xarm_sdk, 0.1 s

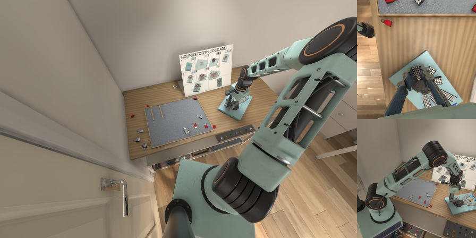R 555 -88 62, 2 -1 -100, 71 70 1, 26. Base. Camera -14 150 731, 50 11 -86, 22 -98 0
arm.set_servo_cartesian([554.6, -88.4, 62.3, 179.6, 0.9, 134.8])
arm.set_gripper_position(157)
base.move(0.0, 0.0, 0.0)

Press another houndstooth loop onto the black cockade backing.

arm.set_servo_cartesian([555.5, -88.2, 59.3, 179.6, 0.9, 135.8])
arm.set_gripper_position(4)
base.move(-0.1, -0.2, 0.0)
